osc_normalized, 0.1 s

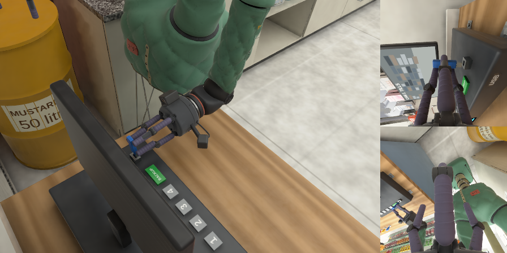R 493 48 280, 0 0 -100, 0 -100 0, 102. L 451 425 113, 99 0 -11, -9 -44 -89, 27. Camera 640 798 633, -45 -49 -75, -77 64 4

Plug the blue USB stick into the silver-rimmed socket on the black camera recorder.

[0.000, 0.000, 0.000, 0.000, 0.000, 0.000, -1.00, -0.001, -0.004, -0.002, 0.000, 0.000, 0.000, 1.00]
